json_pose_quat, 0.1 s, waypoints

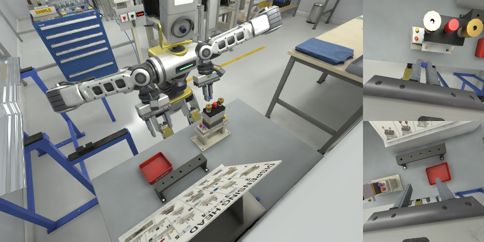R 320 -268 223, 34 0 -94, -1 -100 -1, 60. L 258 19 191, 26 -2 -97, -12 -99 -1, 13. Base. Camera 722 -428 714, -58 36 -73, 57 82 -5
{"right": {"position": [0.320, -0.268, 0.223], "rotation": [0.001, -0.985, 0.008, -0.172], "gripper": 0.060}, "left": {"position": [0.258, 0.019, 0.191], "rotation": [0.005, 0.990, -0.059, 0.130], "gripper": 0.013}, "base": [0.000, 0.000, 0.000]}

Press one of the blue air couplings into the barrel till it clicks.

{"right": {"position": [0.320, -0.266, 0.223], "rotation": [0.001, -0.985, 0.005, -0.172]}, "left": {"position": [0.285, 0.013, 0.194], "rotation": [0.001, 0.991, -0.011, 0.130], "gripper": 0.000}}
